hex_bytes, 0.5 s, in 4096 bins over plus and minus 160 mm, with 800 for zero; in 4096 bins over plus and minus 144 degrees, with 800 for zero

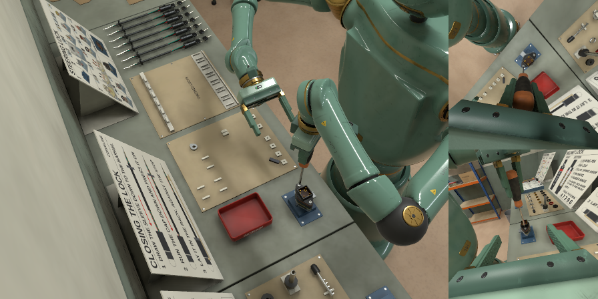R 92 923 715, 41 35 -84, -90 -1 -44, 95. L 161 883 588, 0 100 1, -54 0 -84, 29. Base. Camera 1919, -4 82 57, 100 5 0

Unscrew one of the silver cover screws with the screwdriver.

80080080080080080021F7F38098738067FD79DFFF800800800
